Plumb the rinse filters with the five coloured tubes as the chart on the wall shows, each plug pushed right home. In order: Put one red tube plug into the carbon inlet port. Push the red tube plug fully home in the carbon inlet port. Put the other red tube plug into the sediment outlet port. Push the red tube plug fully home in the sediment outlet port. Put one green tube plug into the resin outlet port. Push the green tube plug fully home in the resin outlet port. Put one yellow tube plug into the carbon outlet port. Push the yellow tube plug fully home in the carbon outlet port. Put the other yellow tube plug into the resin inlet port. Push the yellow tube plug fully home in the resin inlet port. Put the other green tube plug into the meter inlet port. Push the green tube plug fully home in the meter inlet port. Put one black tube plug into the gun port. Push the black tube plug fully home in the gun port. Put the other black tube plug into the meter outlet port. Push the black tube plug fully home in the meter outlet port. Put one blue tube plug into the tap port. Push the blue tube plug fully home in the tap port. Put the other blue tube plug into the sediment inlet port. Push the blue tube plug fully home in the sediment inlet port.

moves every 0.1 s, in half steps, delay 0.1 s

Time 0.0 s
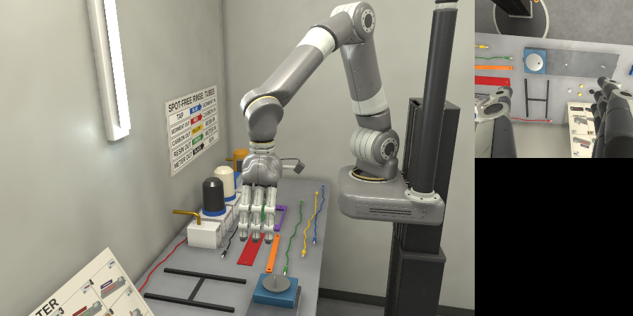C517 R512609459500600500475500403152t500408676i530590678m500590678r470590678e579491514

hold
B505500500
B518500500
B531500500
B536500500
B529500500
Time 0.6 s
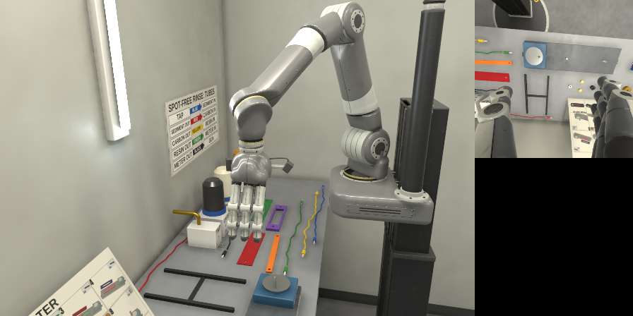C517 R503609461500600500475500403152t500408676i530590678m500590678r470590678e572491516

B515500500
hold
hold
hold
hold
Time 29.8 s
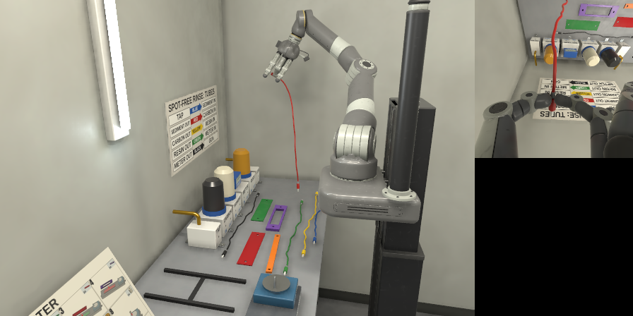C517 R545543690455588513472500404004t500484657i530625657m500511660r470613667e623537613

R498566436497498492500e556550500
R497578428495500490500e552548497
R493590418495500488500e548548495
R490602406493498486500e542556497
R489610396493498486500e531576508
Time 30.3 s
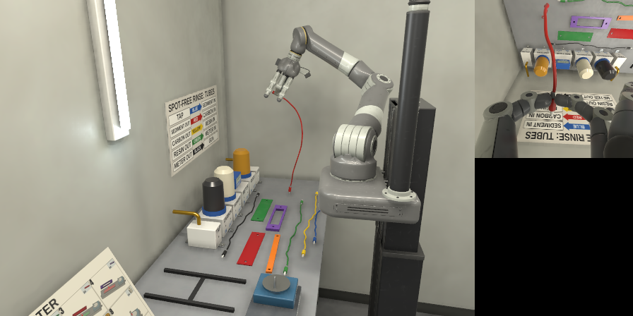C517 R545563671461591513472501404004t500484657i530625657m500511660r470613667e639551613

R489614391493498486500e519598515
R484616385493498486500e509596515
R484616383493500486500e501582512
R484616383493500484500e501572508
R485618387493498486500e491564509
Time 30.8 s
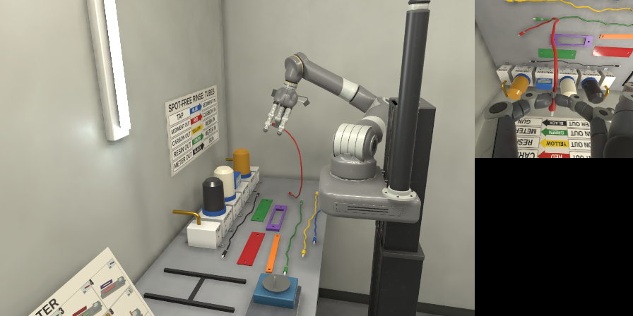C517 R541594641472596509472501404004t500484657i530625657m500511660r470613667e645576615

R481620389493498486500
R477618389495498486500e467558516
R473618388495498486500e455560521
R467618392493500486500e445548524
R455620401493498488500e428544527
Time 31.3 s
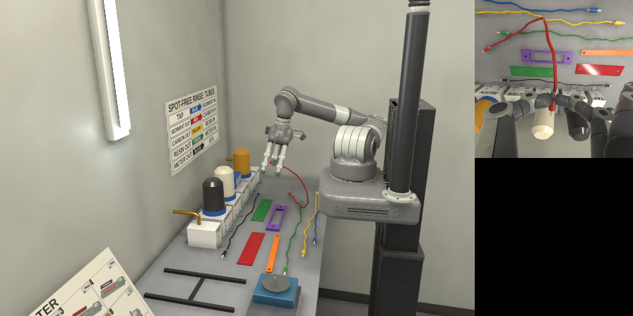C517 R536625613484598506472501404004t500484657i530625657m500511660r470613667e639593619

R436618414495496490500e404554530
R409612434498494494500e382560528
R393606453498494498500e377538522
R396606467498494498500e387518515
R410604480498494500500e406516508
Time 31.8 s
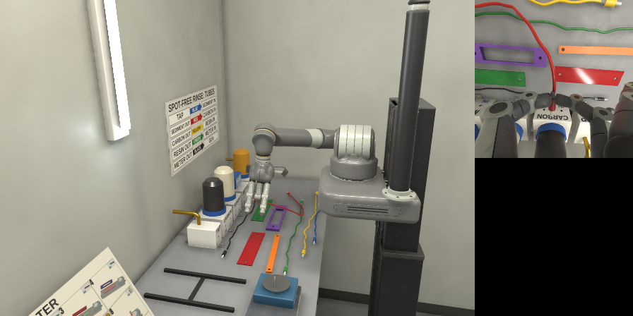C517 R518657589493600502475500403004t500484657i530625657m500511660r470613667e610605626

R434598496e442524500
R454582507e466514496
R465550510e478506497
R473522512e484508497
R484508507
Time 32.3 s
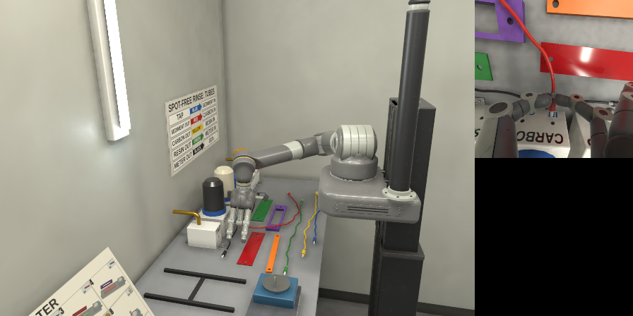C517 R498684586495600501478500403004t500484657i530625657m500511660r470613667e592608627

R494500504
R498498502
hold
hold
R500500500
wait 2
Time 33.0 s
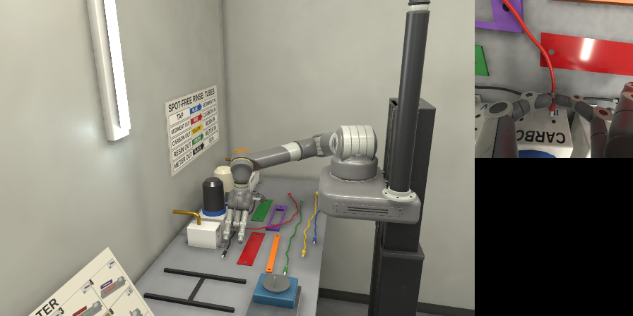C517 R496685587493600501478499403004t500484657i530625657m500511660r470613667e591609627

R498500500
R494500500
R490500501
R490502499
R490502497
R490502497
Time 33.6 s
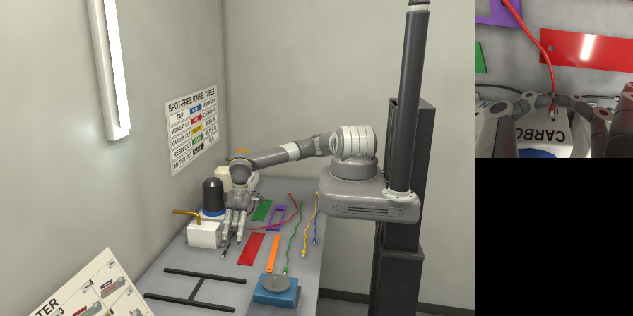C517 R494685587493600501478499403004t500484657i530625657m500511660r470613667e589609627

R490500499
R490500501
R490498503
R490498503
R490498501e490504497
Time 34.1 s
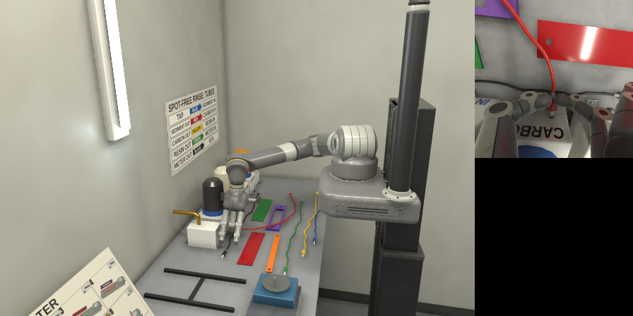C517 R491685587493600501478499403004t500484657i530625657m500511660r470613667e586609627

R488498501e490504497
R488496503e490500499
R500500500
hold
Rr500506495
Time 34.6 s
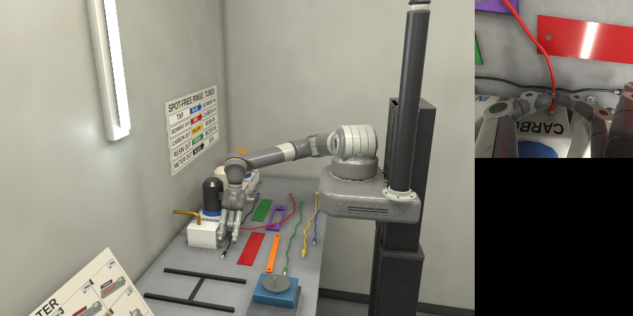C517 R490685587493600501478499403004t500484657i530625657m500511660r470613667e585609627

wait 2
Rr500506495
R500502500t500513492m500478485r500505496
Rt500506497i500501499m500489494r500502498
Rt500499500i500501500m500500501r500499501
Rt500498500m500502500
Rt500497500m500503500
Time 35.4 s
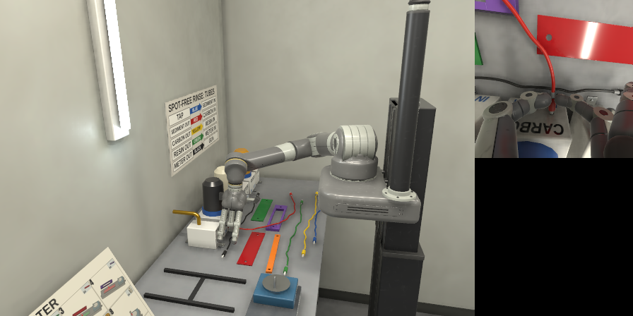C517 R490685587493600501478499403004t500484657i530625657m500511660r470614666e585609627

Rt500496500m500504500
Rt500494501m500507500r500504497
Ri500500501m500506500r500507494
Rt500498501
Rt500501501m500501500r500505496
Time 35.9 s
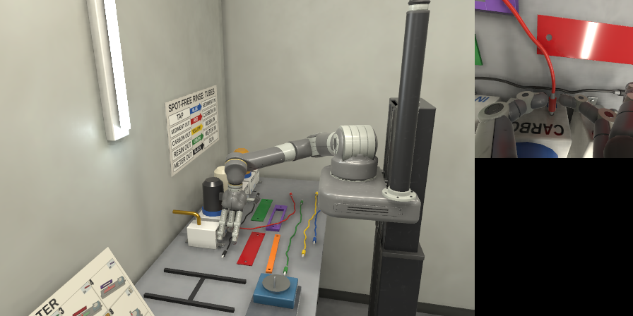C517 R490685587493600501478499403018t500477657i530626656m500519660r470617663e586609627

Rr500505496
R504502498503500508500t500501500r500505496e516496501
R508504497507500520500r500505496e542494503
R512504497508500528500e558494504
R512504495506502530500e562494502
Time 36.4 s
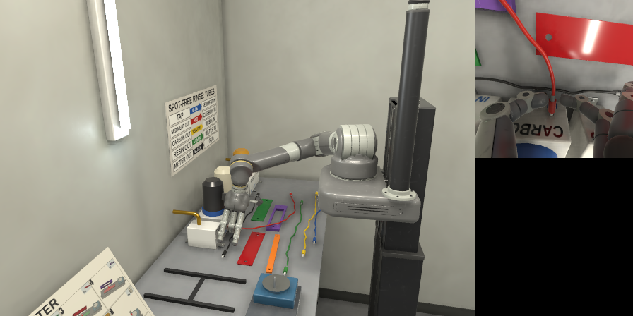C517 R491686587484599504477501403018t500478658i530624658m500520660r470623659e590609627

R510504495506502528500e562494498
R510504495506500528500e560494496
R510502495505500520500e544496497
Re520498499
R500500500500500502500
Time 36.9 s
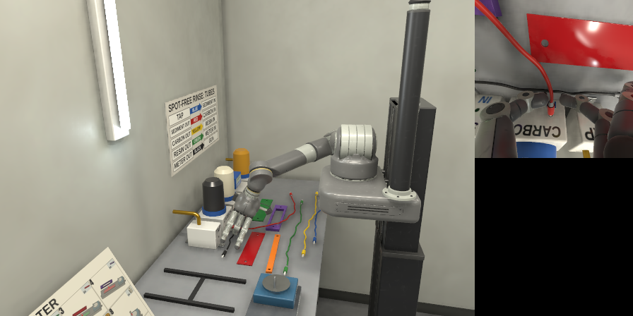C517 R493686586463592510476501403018t500478658i530624658m500519660r470624657e604607627

hold
Rt500501500m500498500
Rt500505500m500495500
Rm500495500
Rm500495500
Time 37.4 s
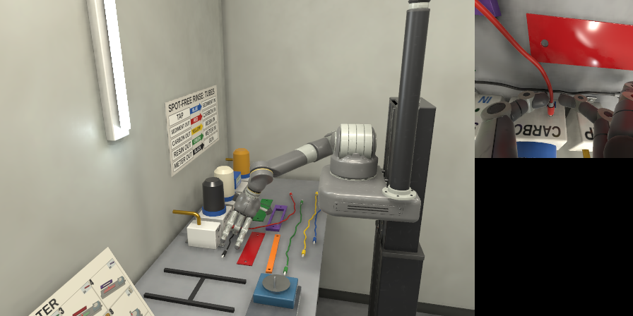C517 R493687586462592510476501403013t500481658i530624658m500517660r470624657e605607626

Rt500504500m500495500
Rm500495500
Rt500499500m500495500
Rm500495500
Rm500494499
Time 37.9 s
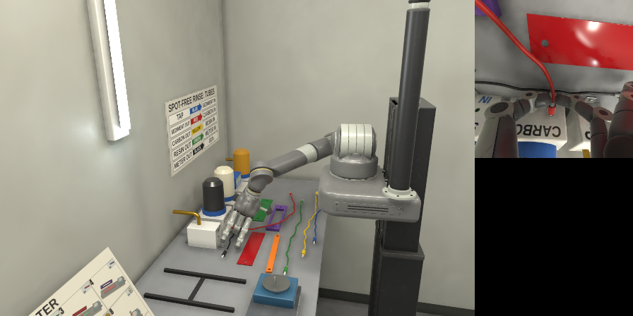C517 R493687586462592510476501403004t500483659i530624658m500511661r470624657e605607626

R498498500m500494499
Rm500494499
R496496500t500506498i500499500m500493496r500499501
R492496501t500512493i500497503m500484489r500495504
R488496501t500518490i500494505m500476482r500493506
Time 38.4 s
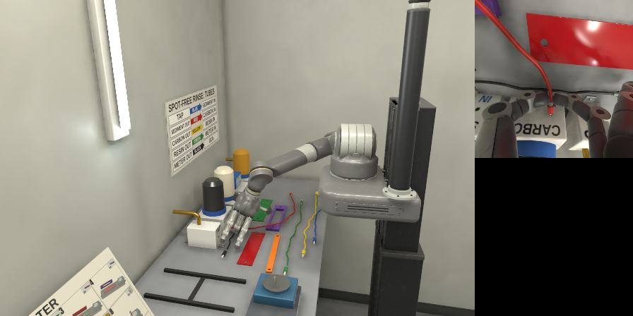C517 R493686586463592510476501403003t500481659i530623658m500507661r470624657e605607627

R486498503t500519489i500493506m500474480r500493506
R486498503i500492506r500492506
R484498503t500517490i500492506m500475482r500492506
R484498505i500493505r500492506
R484500505i500494504r500492505
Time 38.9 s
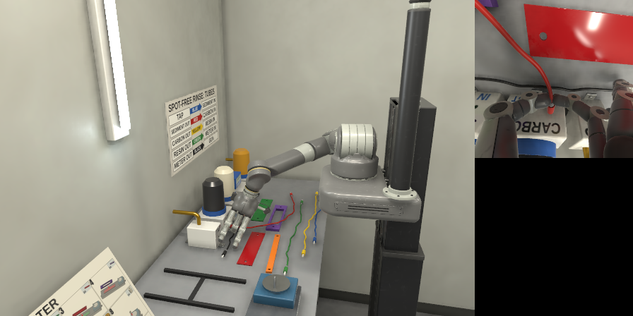C517 R491686586463592510476501403000t500484657i530611668m500507659r470612667e602606627

R484500503i500497502
R484498503i500498501
R482498505i500498501r500495503
R480498505i500498501r500494503
R478498507i500497502r500494503
R476498508i500496502
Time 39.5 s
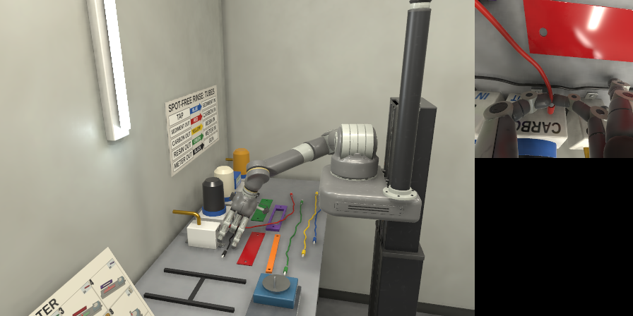C517 R490686586463592510476500403000t500484657i530605672m500507659r470604672e601606627

R498500500500500500500i500497501r500494503
hold
Ri500497501r500495502
Ri500495502
Ri500495502r500497501
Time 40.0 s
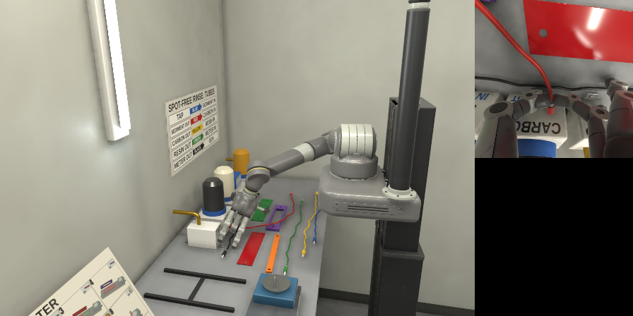C517 R490686586463592509476500403000t500484657i530601673m500507659r470598675e602606627

Ri500495502
R494498502i500498501
R496498500t500512493i500506497m500483488r500505498
R500494498t500503498i500520489m500499496r500513493
R510470495t500496500m500510500r500517490
R524444494500500494500t500495501i500519487m500512501r500516490e509462507
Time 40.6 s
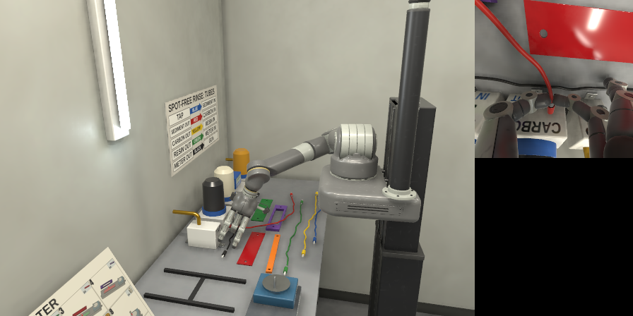C517 R491686586463592509476500403001t500484657i530603672m500508659r470601673e602606627

R544422503495506482500t500495501i500513490m500510501r500516489e507438512
R560418522490514473500t500497501i500509492m500505501r500512490e515424511
R570444560491528479500t500499500m500501500e550446499
R574476591491542489500m500499500e585478486
R579494609492548495500e601496475
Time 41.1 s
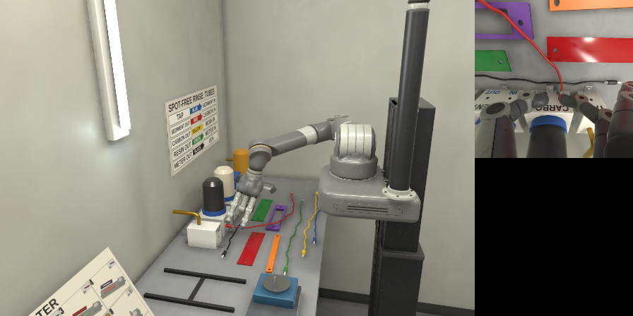C517 R503668592477597508465499406017t500479658i530622660m500519660r470623658e609591629

R578498613492548495500i500503497r500501500e596498472
R575500611494548496500i500503497e584498468
R573500609494548496500i500503497e570500469
R571500610494548496500i500506495e556498474
R569504608494548496500e545500477
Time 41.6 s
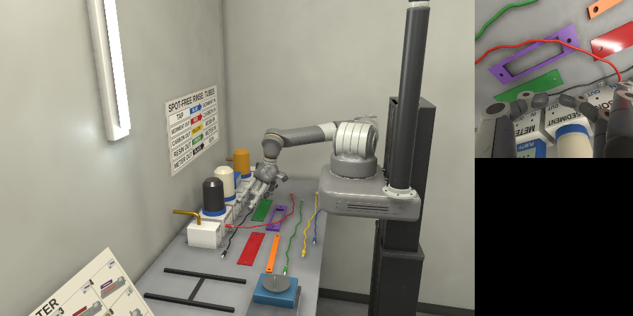C517 R524667622484598509427494432016t500479658i530618663m500519660r470625656e635591621

R565502598496544496500i500507493e533500482
R558502588496538496500i500503497e523484488
R558504584496538496500i500502498
R562502590496540496500
R569506598496542496500i500504496
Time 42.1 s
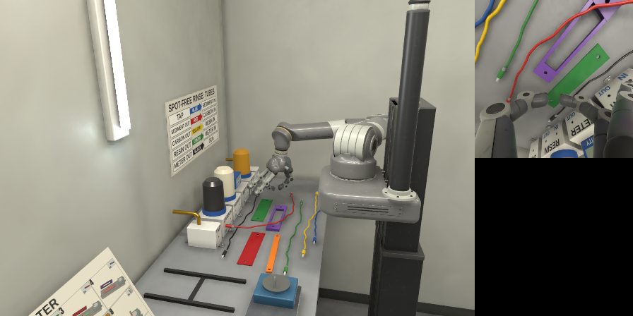C517 R542668649490599508406493467016t500479658i530622660m500519660r470625657e644589616

R569512606496544496500
R565522602496540498500
R554536585498528498500i500503497
R542546561500518498500i500503497e481460513
R526542536
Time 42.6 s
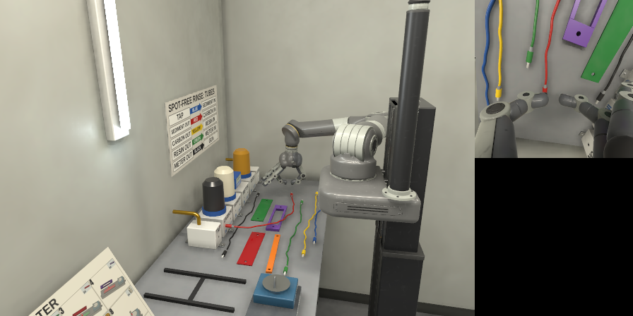C517 R559672674495600506400495502016t500479658i530622660m500519660r470625657e644587616

R513528521502502500500
R504520506i500503497
R502506502
hold
R500500498i500503497
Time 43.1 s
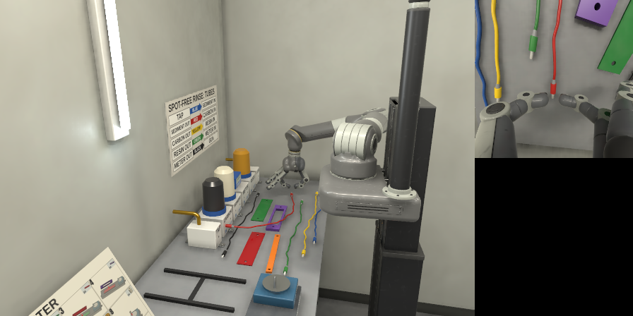C517 R564680682496600506400495507016t500479658i530620661m500518660r470625657e641584618

hold
Ri500503497
R498506498t500496500i500503497m500504500
R496524498i500503497
R494540498t500497500i500503497
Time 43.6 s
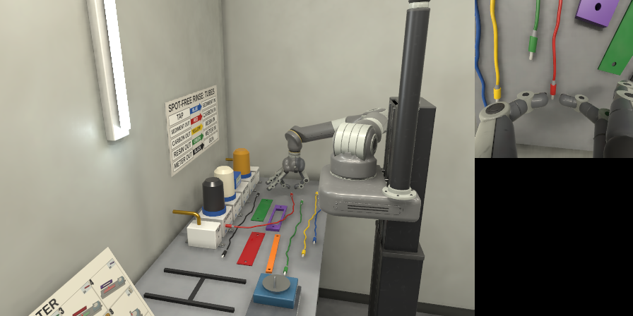C517 R564682682496600506400495507019t500477658i530618663m500520660r470625657e641584618

R496544498e492534503
R498540500
R500530498
R498518498i500506495
R498508500
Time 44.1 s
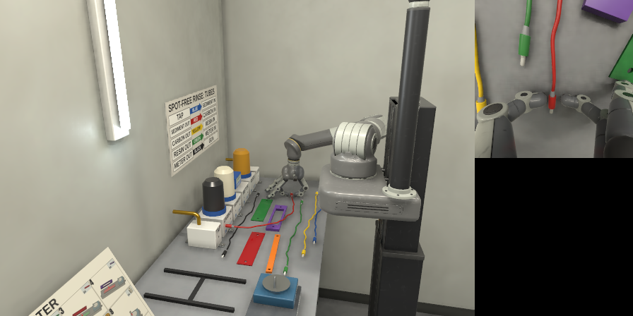C517 R563692681496600506400495507023t500476658i530616665m500522660r470625657e639591618

Ri500506495
Ri500506495
Ri500506494
Ri500506495
hold
Rt500500501i500505495
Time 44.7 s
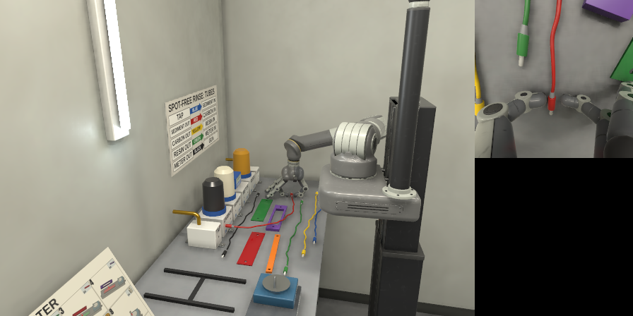C517 R563692682496600506400495507024t500475657i530621660m500522660r470625657e639591618

Ri500503497
Rt500505501i500502498m500495500
Rt500505500
Rm500495500
Rt500503500m500495500
Rt500503500m500495500
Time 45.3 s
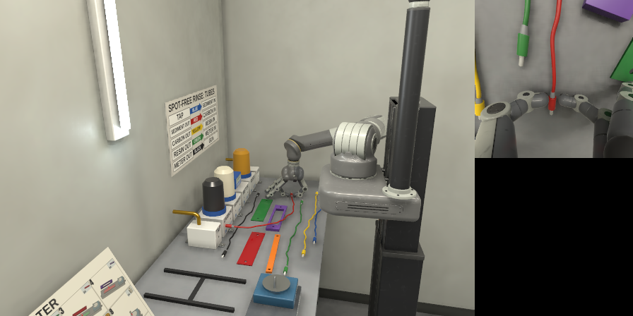C517 R563692682496600506400496507015t500479658i530622659m500518660r470625657e639591618

Rt500503500m500495500
Rt500504500m500495500
Rt500503498i500502498m500493496r500499501
Rt500509494i500498501m500484489r500496504
Rt500514491i500495504m500476483r500492507
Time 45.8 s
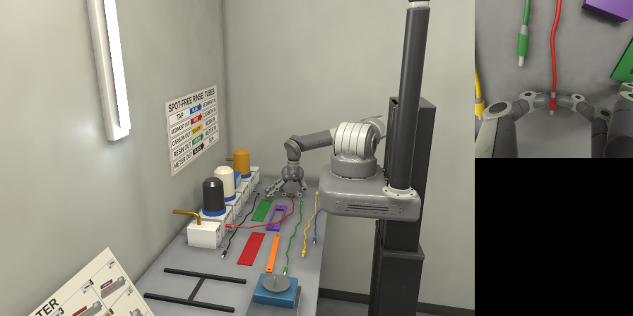C517 R563692682496600506400495507008t500482658i530622660m500513661r470625657e639591618

Rt500514491i500493506m500476484r500491507
Rt500515491i500493505m500475484r500492507
R502498500i500493505r500492506
R502486500i500493505r500492505
R500474500t500515491i500492505r500492505
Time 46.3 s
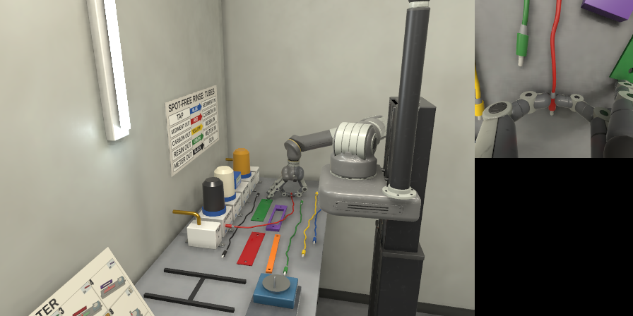C517 R563692682495600506400495508005t500483657i530614666m500511659r470613667e639591618

R500464500
R500464498i500495503r500493504e504480500
R500478498i500494503e502492500
hold
Ri500495502r500496502
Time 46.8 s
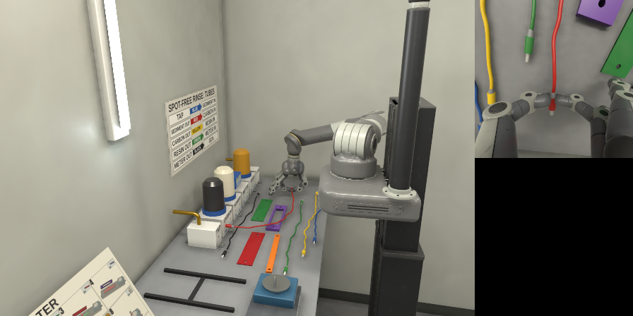C517 R563685681496600506400495507005t500483657i530604672m500511659r470602673e640587618

Ri500495502
Ri500512493r500512493
Ri500515491r500515491
Ri500515490r500515490
Ri500515489r500512491
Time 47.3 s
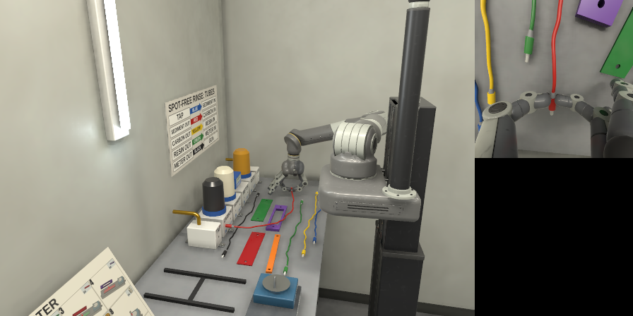C517 R563685681496600506400495507005t500483657i530611668m500511659r470611668e640587618

Ri500512490r500512490
Ri500510492r500510491
hold
hold
hold
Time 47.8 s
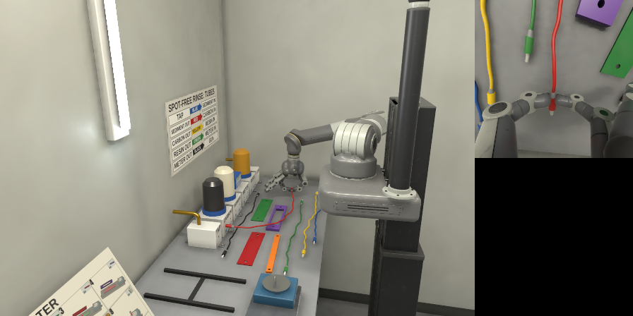C517 R563685681496600506400495507005t500483657i530626655m500511659r470625656e640587618

hold
R498470498500498500500
R495440492500494500500
R486416477504480500500e512448493
R475410458506466498500e513442489
R466416442506454498500e507422488
